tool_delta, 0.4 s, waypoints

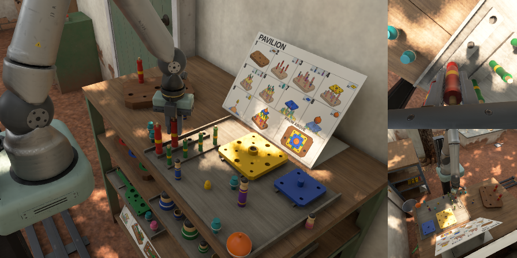R -57 593 810, 0 100 -1, 98 0 -20, 21. Base. Camera 1533, 0 59 81, 100 0 0

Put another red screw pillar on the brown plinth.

R500500497500500499479 B500500500
